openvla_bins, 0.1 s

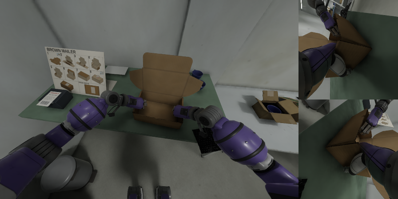R 187 86 607, 26 12 96, -94 -19 28, 12, tips 17 32 124, 16 59 125, 4 58 124, -11 57 121. L -61 41 645, 11 12 99, -99 -11 12, 11, tips 10 -32 123, 20 -56 123, 4 -59 123, -12 -60 121. Base. Head 0 51. Camera 1370, 0 -63 -77

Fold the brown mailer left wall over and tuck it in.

127 126 125 129 123 128 58 127 131 128 129 125 128 128 127 128 128 130 129 128 125 125 128 128 128 61 130 127 128 128 129 128 128 130 128 128 130 129 128 128 128 128 128
